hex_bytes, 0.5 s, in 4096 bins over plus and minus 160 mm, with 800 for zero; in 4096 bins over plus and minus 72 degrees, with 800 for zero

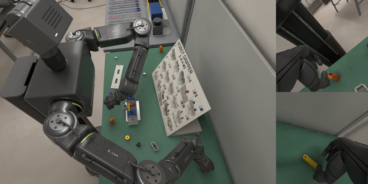R 266 876 140, 0 100 0, 79 0 -61, 13, tips 14 21 90, 14 58 91, 5 37 63, -9 34 55, -18 33 50. L -187 755 426, -4 100 0, 100 4 9, 9, tips 15 -24 90, 15 -54 92, 5 -37 62, -9 -33 56, -18 -33 50. Base. Camera 912, -5 83 56, 100 7 0

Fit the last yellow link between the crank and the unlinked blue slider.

8698019C880380180FD58800800800800800800800800800800800800800800800805803800800800800E5B800800800800800800800800800800800800800800800800800800
